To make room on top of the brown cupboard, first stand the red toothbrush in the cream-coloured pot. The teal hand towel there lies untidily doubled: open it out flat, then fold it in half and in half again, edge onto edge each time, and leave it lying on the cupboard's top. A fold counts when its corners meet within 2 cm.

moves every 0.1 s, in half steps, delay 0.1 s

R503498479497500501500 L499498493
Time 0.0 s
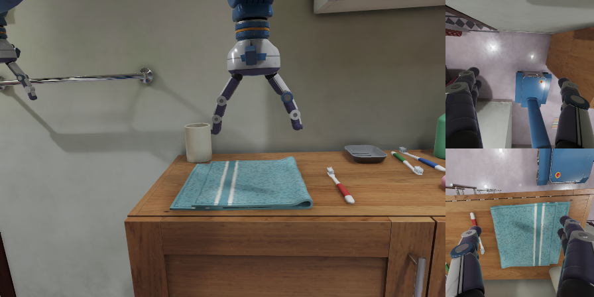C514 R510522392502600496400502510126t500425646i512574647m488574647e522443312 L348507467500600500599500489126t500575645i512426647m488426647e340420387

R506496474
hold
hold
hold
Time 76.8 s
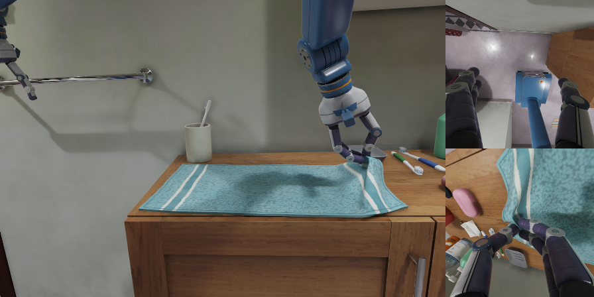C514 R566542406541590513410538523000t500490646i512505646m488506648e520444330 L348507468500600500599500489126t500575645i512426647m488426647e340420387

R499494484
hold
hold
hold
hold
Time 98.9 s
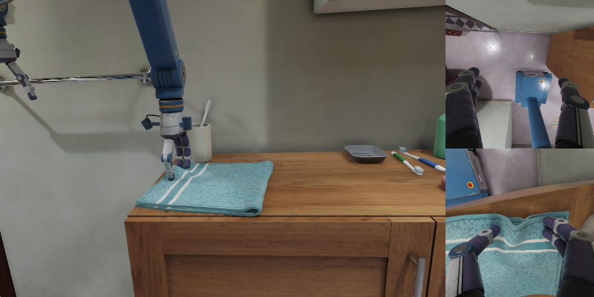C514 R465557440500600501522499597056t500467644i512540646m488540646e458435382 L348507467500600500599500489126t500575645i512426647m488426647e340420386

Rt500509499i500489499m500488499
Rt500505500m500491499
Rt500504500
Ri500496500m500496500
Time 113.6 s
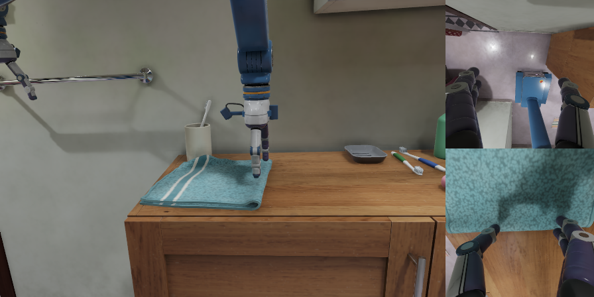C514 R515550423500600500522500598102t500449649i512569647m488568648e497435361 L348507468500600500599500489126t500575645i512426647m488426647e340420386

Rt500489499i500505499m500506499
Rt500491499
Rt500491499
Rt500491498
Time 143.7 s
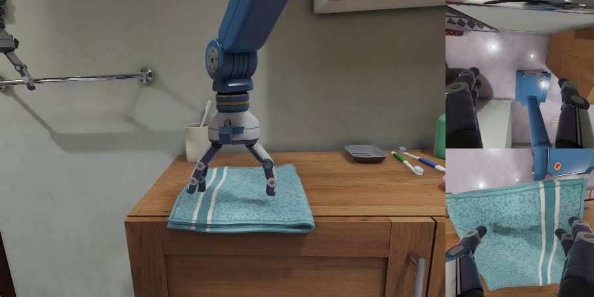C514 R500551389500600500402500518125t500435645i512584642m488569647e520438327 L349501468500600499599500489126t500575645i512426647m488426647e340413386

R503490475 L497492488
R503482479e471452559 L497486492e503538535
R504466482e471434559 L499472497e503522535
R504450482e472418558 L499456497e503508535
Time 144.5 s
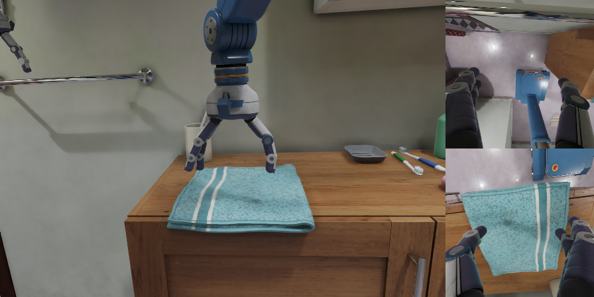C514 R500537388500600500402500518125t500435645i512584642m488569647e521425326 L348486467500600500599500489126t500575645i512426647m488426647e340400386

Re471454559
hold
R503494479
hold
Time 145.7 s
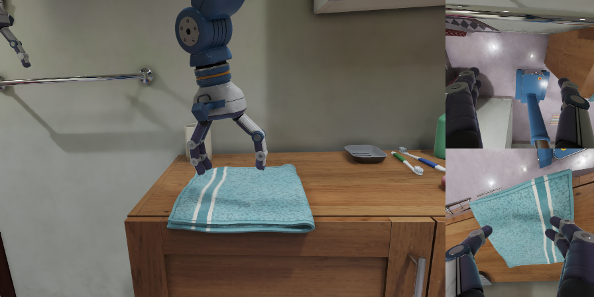C514 R497538386516598507409512539090t500445645i512555647m488550647e518421331 L348486467500600500599500489126t500575645i512426647m488426647e340398386

R489510477519530485500t500506500i500488500m500495500
R491510478520532485500t500508500i500495500m500495500
R491512478522532486500t500509500i500495500m500497500
R488512479524530487500t500505500i500499500m500500499
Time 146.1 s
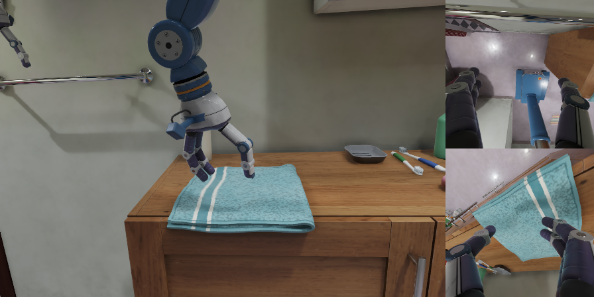C514 R494542384531594516423515561072t500453645i512544647m488542647e510417346 L348486468500600500599500489126t500575645i512426647m488426647e340398386

R487512480525530490500t500504500i500492499m500493499
R488512483526528493500t500501500i500497500m500499500
R488514483528528493500t500507500i500495500m500494500
R491514482529528494500t500519498i500488499m500488499
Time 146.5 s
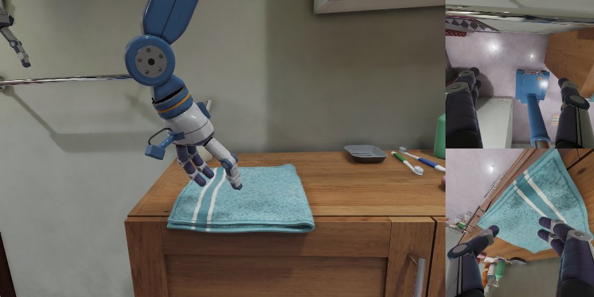C514 R491544382540588525435508576065t500456645i512539646m488539646e501417359 L348486468500600500599500489126t500575645i512426647m488426647e340398386

R489514481530526497500t500502500i500501500m500502500
R488514483531524500500
R487514485533524500500m500508501
R488514483533524500500
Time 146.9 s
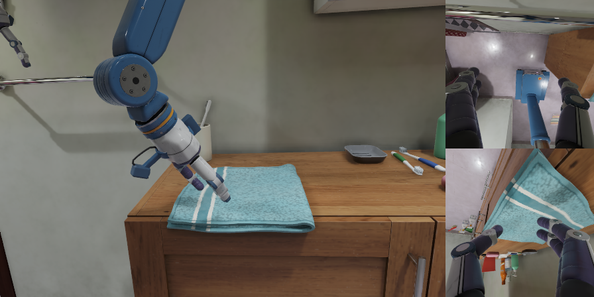C514 R489547380547581535450492586059t500462645i512538646m488538646e488424374 L348486468500600500599500489126t500575645i512426647m488426647e340398386

R488514483535522501500
R488514483535520501500t500499500
R488514483535518501500
R488514483536518504500
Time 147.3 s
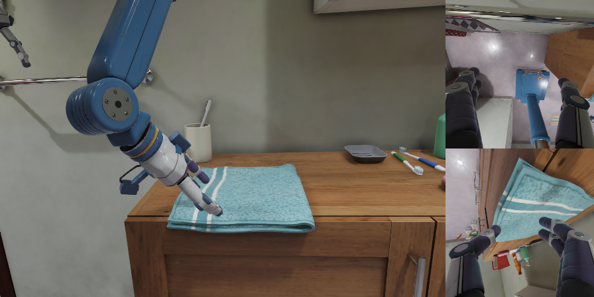C514 R486550378552572546464470588063t500459645i512540646m488540647e474437384 L348486468500600500599500489126t500575645i512426647m488426647e340398386

R488512483537518507500
R487510485537516507500
R487512485535514506500
R487520485530512506500
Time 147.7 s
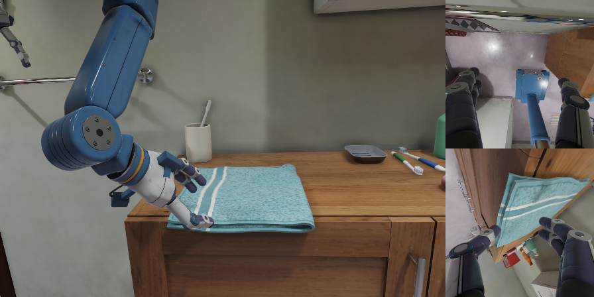C514 R483552376555561557476447581064t500459645i512540646m488540647e462452388 L348486468500600500599500489126t500575645i512426647m488426647e340398386

R490530488524508505500
R496536498514506503500
R501536512
R504522524
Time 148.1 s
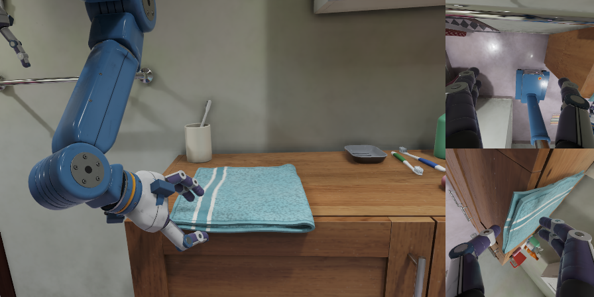C514 R482559376557554562482435573064t500459645i512540646m488540647e454466387 L348486467500600500599500489126t500575645i512426647m488426647e340398386

R505508527
R502500519
hold
hold
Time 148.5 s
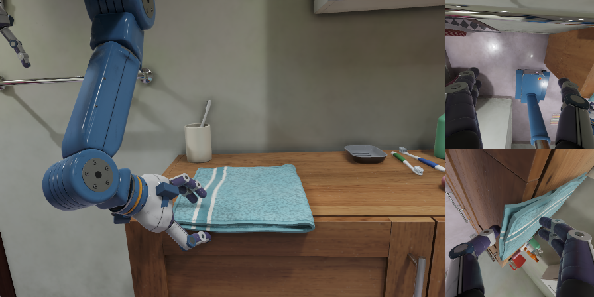C514 R482560380557554562482435574064t500459645i512540646m488540647e454464388 L348486468500600500599500489126t500575645i512426647m488426647e340398386

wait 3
R500500496
hold
hold
R500500496
hold
R502500496t500505500i500495500m500495500
R502502501
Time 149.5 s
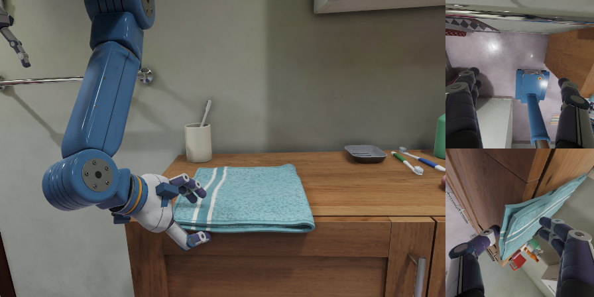C514 R482560380557554562482435574064t500459645i512540646m488540647e454464388 L348486467500600500599500489126t500575645i512426647m488426647e340398386

R503502504t500505500i500495500m500495500
R503500504t500505500i500495500m500495500
R502496501t500505500i500495500m500495500
R501492498t500505500i500495500m500495500
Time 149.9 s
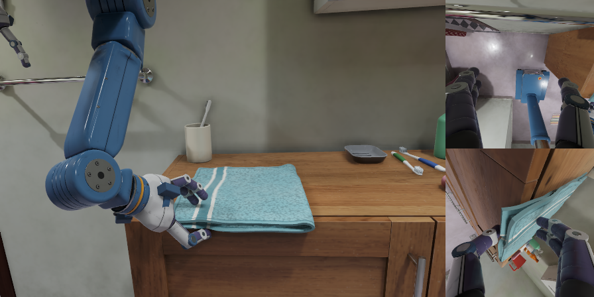C514 R483561381557554562482435574053t500464646i512535646m488535647e455464388 L348486468500600500599500489126t500575645i512426647m488426647e340398386

R501488494t500505500i500495500m500495500
R502486492t500505500i500495500m500494500
R502486492t500505500i500495500m500494500
R502488492t500505500i500495500m500494500
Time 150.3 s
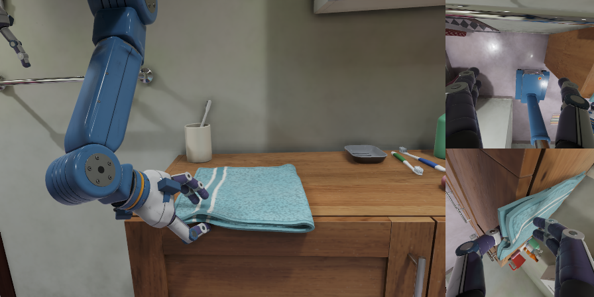C514 R483558381557554562482435574040t500471646i512528646m488528647e456462388 L348486467500600500599500489126t500575645i512426647m488426647e340398386

R502490492t500505500i500495500m500494500
R502492492t500505500i500495500m500494500
R501492494t500505500i500495500m500494500
R501494494t500505500i500496500m500494500
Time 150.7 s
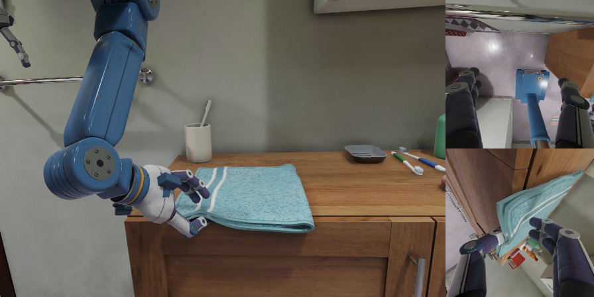C514 R483556380557554562482435574028t500477646i512522646m488521647e457461388 L348486467500600500599500489126t500575645i512426647m488426647e340398386

R503496495t500505500i500495500m500494500
Rt500505500i500496500m500494500
Rt500505500i500496500m500494500
R502500496t500505500i500495500m500494500
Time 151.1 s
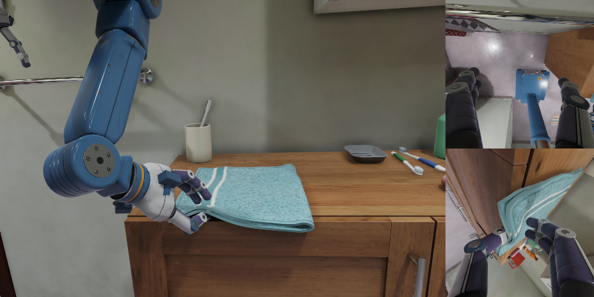C514 R484556380557554562482435574018t500482646i512518646m488515647e458460388 L348486467500600500599500489126t500575645i512426647m488426647e340398386

Rt500505500m500494499
R501502494t500505500i500495500m500494499
R502504492t500505500i500495500m500494500
R502504492t500505500i500495500m500495500
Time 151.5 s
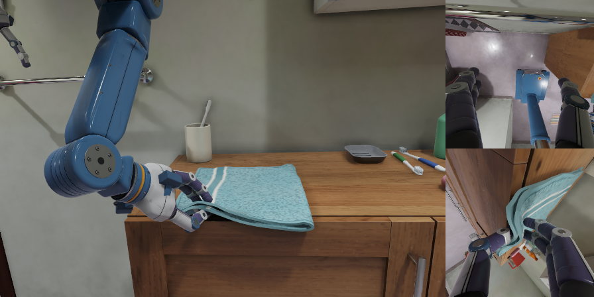C514 R484556380557554562482435574007t500487646i512513646m488509647e458461388 L348486468500600500599500489126t500575645i512426647m488426647e340398386

Rt500506500i500495500m500494500
Rt500502499i500494500m500492499
Ri500493499
Ri500492499m500496498
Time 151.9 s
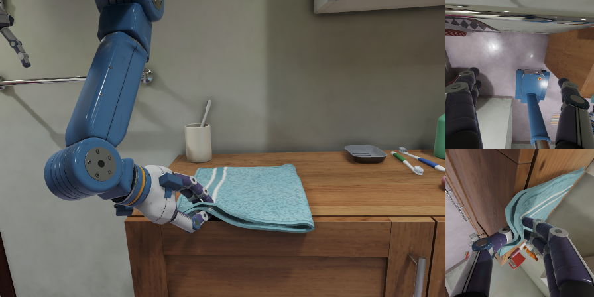C514 R484556379557554562482435574004t500488647i512511648m488507649e458461388 L348486468500600500599500489126t500575645i512426647m488426647e340398386

Rt500504498i500492498
Ri500492498
Rt500510496i500493497m500491497
Rt500522490i500484492m500482492
R500498496497500501500t500532482i500477487m500474486
R501492498492506507500t500534479i500474485m500473484
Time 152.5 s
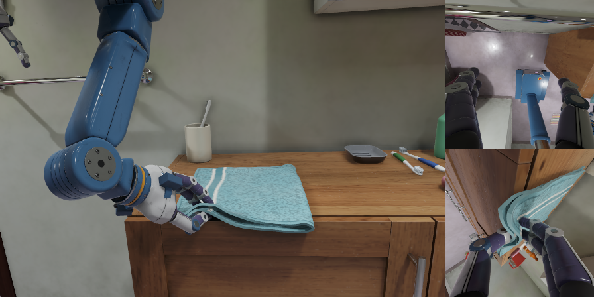C514 R484556379557554562482435574002t500486647i512507648m488505648e458461388 L348486468500600500599500489126t500575645i512426647m488426647e340398386

R502486501487514514500
R504480506483520516500i500475485
R504480511483520516500
R503478517480518515500
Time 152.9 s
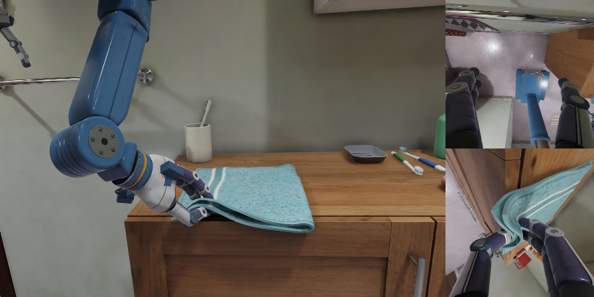C514 R484554380557565550495441581001t500487647i512506647m488505647e458446389 L348486468500600500599500489126t500575645i512426647m488426647e340398386

R505476522476514513500
R508476535472510511500
R509478545472508511500
R511482559471504510500i500476486
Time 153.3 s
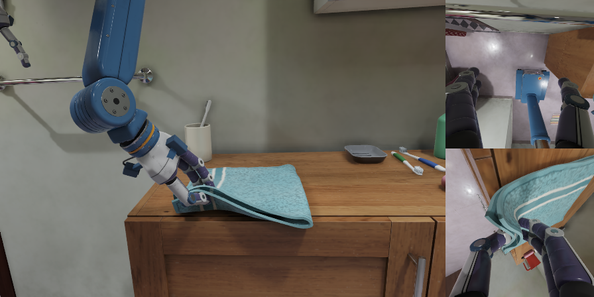C514 R485550385555576536506454588001t500487647i512505647m488504647e459430387 L348486467500600500599500489126t500575645i512426647m488426647e340398386

R512486568471502510500
R510490571472500511500
R509494569474500512500
R506498543485498508500
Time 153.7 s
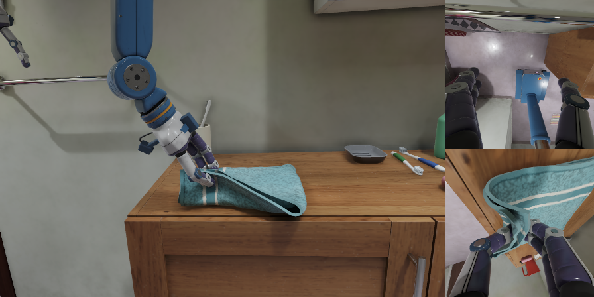C514 R487547399550585518511473596001t500487647i512505647m488504647e462416382 L348486467500600500599500489126t500575645i512426647m488426647e340398386

hold
hold
hold
hold
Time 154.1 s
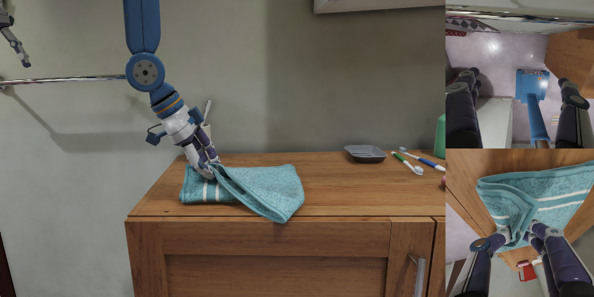C514 R488547405546588513511480597001t500487647i512505647m488504647e463415382 L348486468500600500599500489126t500575645i512426647m488426647e340398386

hold
hold
R502500492
hold
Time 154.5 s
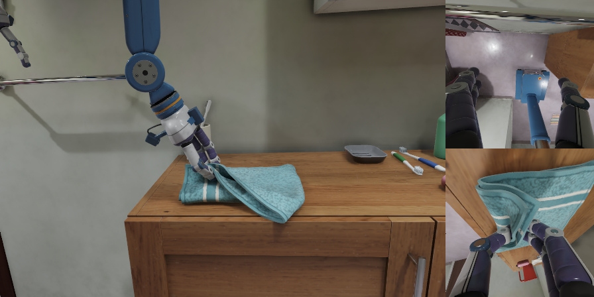C514 R488547405546588513511480597001t500487647i512505647m488504647e463415382 L348486468500600500599500489126t500575645i512426647m488426647e340398386

hold
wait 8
R506500525492498503500
R510502558486498506500
R511502579485496508500
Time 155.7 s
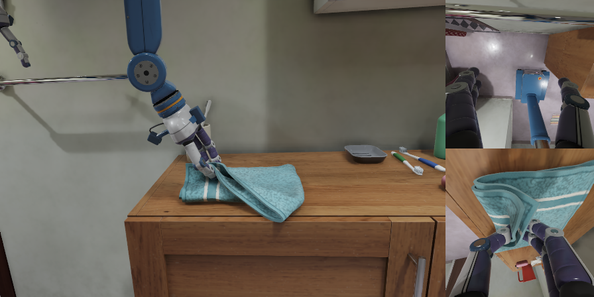C514 R489547409545589510511483598001t500487647i512505647m488504647e463415382 L348485467500600500599500489126t500575645i512426647m488426647e340398386

R509504578487496505500
R509506578488496506500
R507506577488498506500
R510504576489500508500
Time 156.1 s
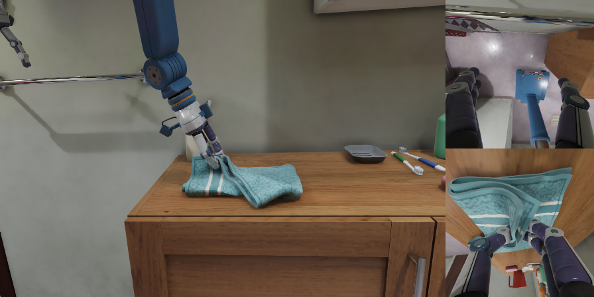C514 R490549427541591502509493599001t500486647i512505646m488504647e461421384 L348485468500600500599500489126t500575645i512426647m488426647e340398386

R508502571490500511500
R504500542494500508500
hold
R501496494
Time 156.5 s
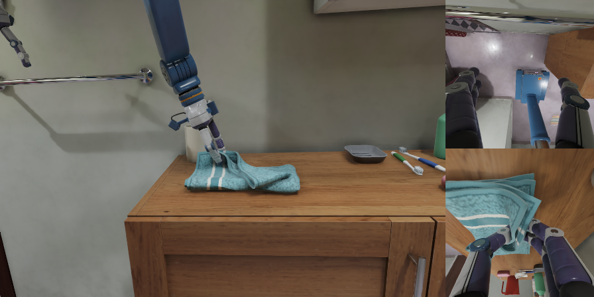C514 R492550440536593496510500600001t500486647i512505646m488503646e462430387 L349486468500600500599500489126t500575645i512426647m488426647e340398386

R502496492
hold
hold
hold
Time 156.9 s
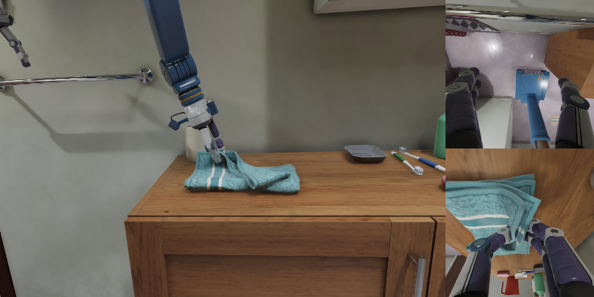C514 R491550440536593497510500600001t500486647i512505646m488503646e462430387 L348485468500600500599500489126t500575645i512426647m488426647e340398386

hold
hold
hold
hold
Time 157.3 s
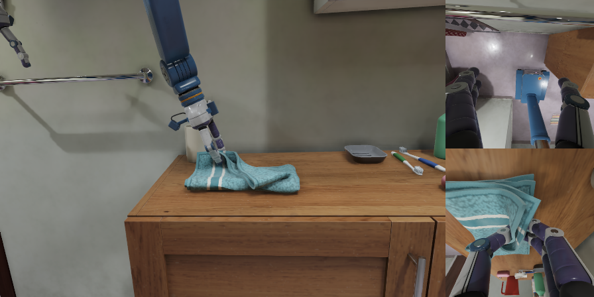C514 R491550440536593497510500600001t500486647i512505646m488503646e462430387 L348486468500600500599500489126t500575645i512426647m488426647e340398386

hold
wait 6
R502502496501500503500
R503506499499500506500
R503510499498500508500
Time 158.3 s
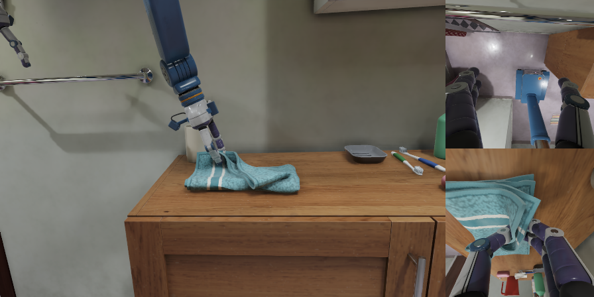C514 R491550440535594497510500600001t500486647i512505646m488503646e462431387 L348486468500600500599500489126t500575645i512426647m488426647e340398386

R504510497498502508500
hold
hold
hold
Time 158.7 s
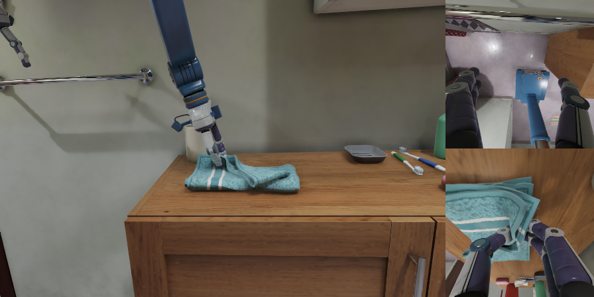C514 R492552441530595496510501599001t500486647i512505646m488503646e464433387 L348486468500600500599500489126t500575645i512426647m488426647e340398386

hold
hold
R502498496
hold
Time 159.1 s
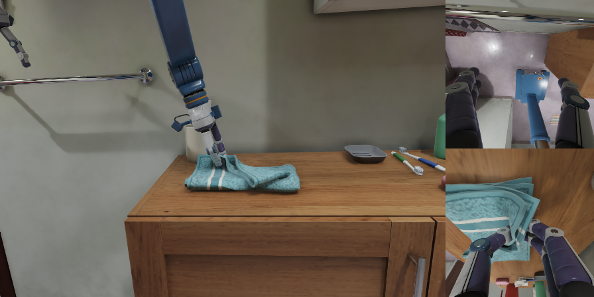C514 R492552441530595496510501599001t500486647i512505646m488503646e464433387 L348486468500600500599500489126t500575645i512426647m488426647e340398386

R501496494
hold
hold
hold
hold
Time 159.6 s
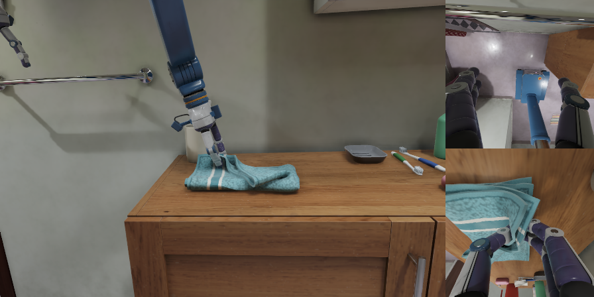C514 R492552441530595496510501599001t500486647i512505646m488503646e464433387 L348486468500600500599500489126t500575645i512426647m488426647e340398386

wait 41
R502496496t500533480i500477487m500475486
R501496498t500521488i500489493m500488493
R502498501t500496497i500514500m500514500
R502498501t500477499i500531501m500530501
R502496501t500473500i500532501m500530501
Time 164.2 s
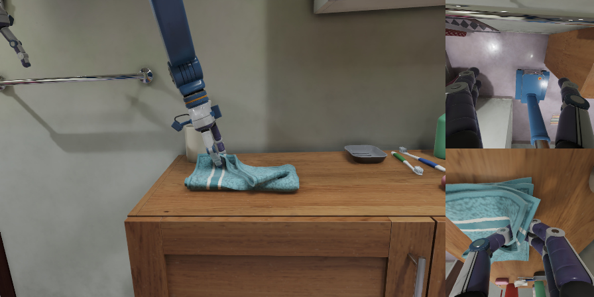C514 R492552442530595496510501599003t500486646i512507646m488505646e463434387 L348486468500600500599500489126t500575645i512426647m488426647e340398386

R503494499t500476500i500525500m500527500
R503494499t500490500i500511499m500513499
R503494499t500498500
R502492501i500501500
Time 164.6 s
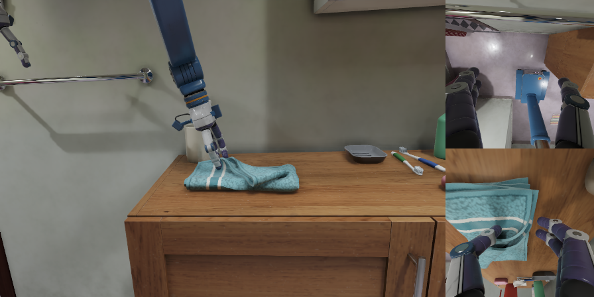C514 R492552443530595496510501599060t500460645i512538647m488537647e463435387 L348486468500600500599500489126t500575645i512426647m488426647e340398386

R503490499i500499500
R501486498
R502482496
R501474494503502499500
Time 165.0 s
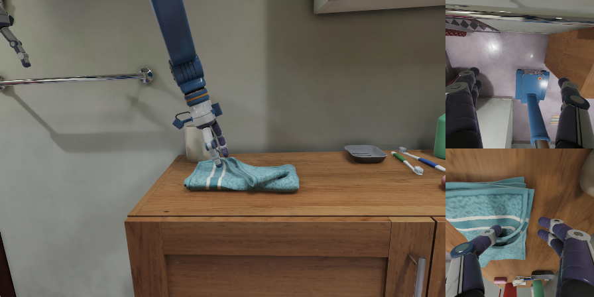C514 R492551444530595496510501599060t500461646i512538647m488538647e463435387 L348486468500600500599500489126t500575645i512426647m488426647e340398386

R502464492505504498500
R504454487508506497500
R506448478510510498500
R512450466512514497500
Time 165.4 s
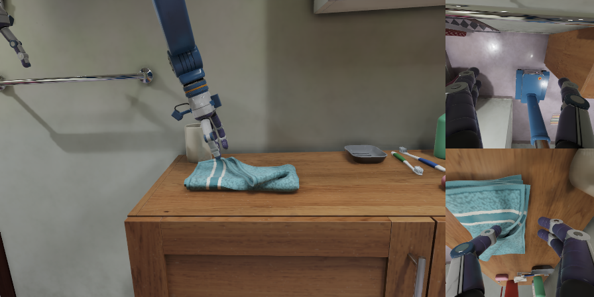C514 R492545444530595498512498599060t500461646i512538647m488538647e464428386 L348486468500600500599500489126t500575645i512426647m488426647e340398386

R516458457512516497500
R515474465508510497500
hold
hold
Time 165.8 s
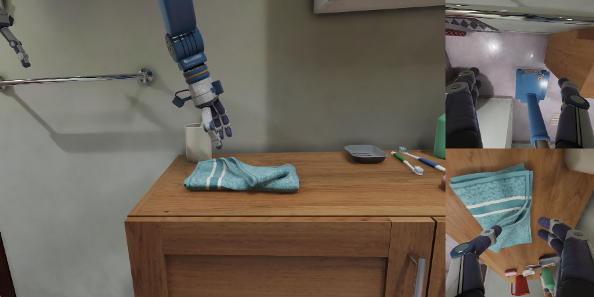C514 R494537438531595503521490597060t500461646i512538647m488538647e467417381 L348486467500600500599500489126t500575645i512426647m488426647e340398386

hold
hold
hold
R518492458510508498500
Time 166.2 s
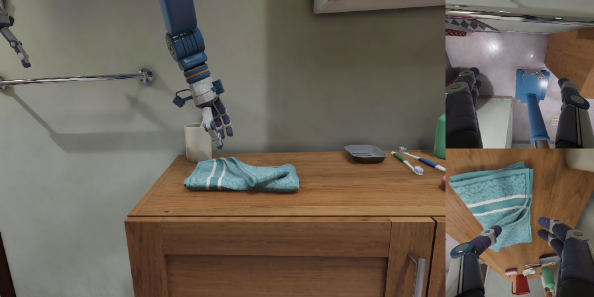C514 R494537438531595503521490597060t500461646i512538647m488538647e467417381 L348486468500600500599500489126t500575645i512426647m488426647e340398386

R535490424520516496500
R543492407524518496500
R542498409524518496500
R539504415525518494500
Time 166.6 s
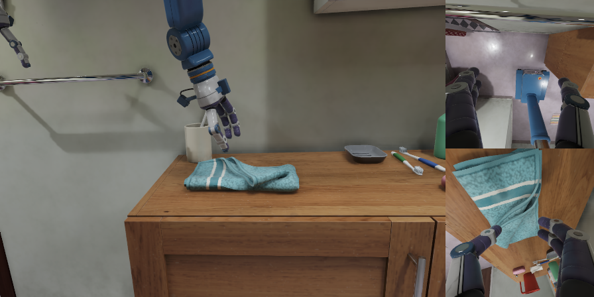C514 R499536428532594511528480594060t500461646i512538647m488538647e476410375 L348486468500600500599500489126t500575645i512426647m488426647e340398386

R536508422525518494500
R534514430525518494500
R534520434526518497500
R537536438524518496500
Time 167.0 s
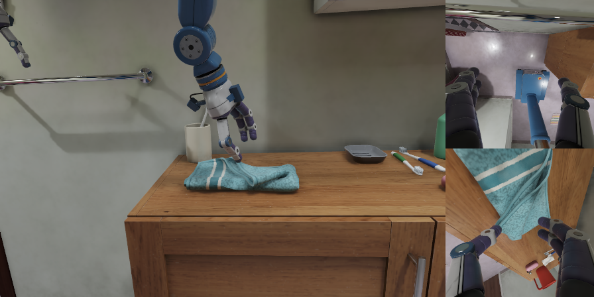C514 R506537414537590524539462584060t500461646i512538647m488538647e494410362 L348486468500600500599500489126t500575645i512426647m488426647e340398386

R535548446521516497500
R524554465512510497500
R510548485
R502536496
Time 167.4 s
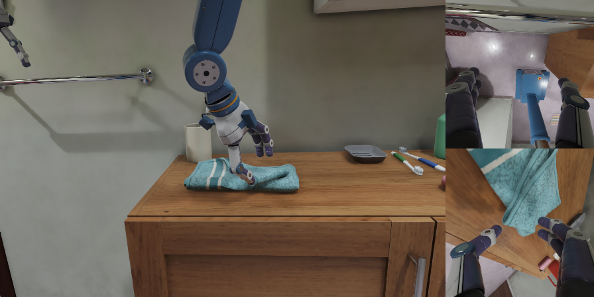C514 R512546405541585533546450573060t500461646i512538647m488538647e505421356 L349485467500600500599500489126t500575645i512426647m488426647e340398386

R499526497
R503516495
R503508493
R504502491
